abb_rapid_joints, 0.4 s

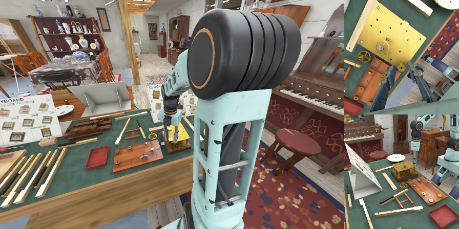R joints 18 9 11 116 -2 55 -142, 422 -57 122, 0 0 -100, -70 -72 0, 39. Torso joints 230. Base. Camera 2 103 603, 76 -30 -58, -37 -93 0
MoveAbsJ [18.0,9.1,10.8,116.1,-2.4,55.0,-141.6], vmax, fine, tool0;
g_MoveTo 38.9;
Set_torso [230.0];
Set_base [0.0,0.0,0.0];

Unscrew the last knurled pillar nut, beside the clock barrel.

MoveAbsJ [15.4,9.1,7.9,116.0,-1.8,55.2,-114.0], vmax, fine, tool0;
Set_base [-0.2,0.0,0.0];
